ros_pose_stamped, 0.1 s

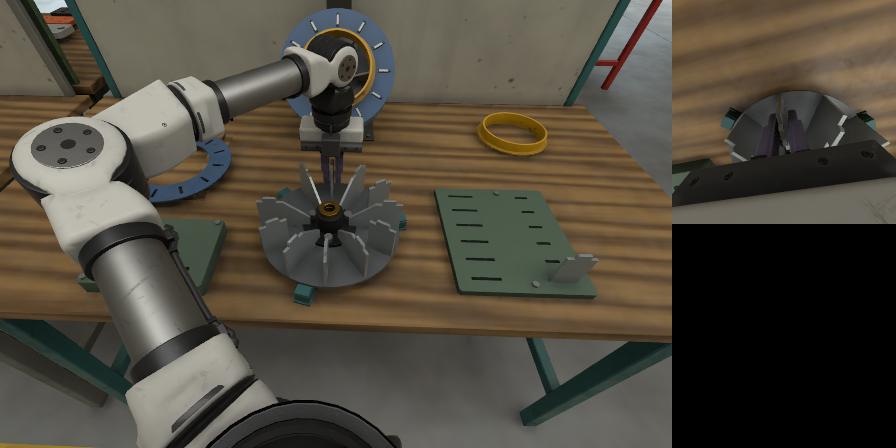R 761 -150 71, 0 0 -100, -30 -95 0, 13. Base. Camera 247 -21 500, 66 -18 -73, -26 -97 0
pose: {position: {x: 0.7609, y: -0.1504, z: 0.0708}, orientation: {x: -0.988, y: 0.153, z: -0.002, w: 0.000}}
gripper: {position: 0.0130}
base: {forward: 0.0000, left: 0.0000, turn_left: 0.000}

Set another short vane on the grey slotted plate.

pose: {position: {x: 0.7606, y: -0.1503, z: 0.0711}, orientation: {x: -0.988, y: 0.153, z: -0.002, w: 0.001}}
gripper: {position: 0.0177}
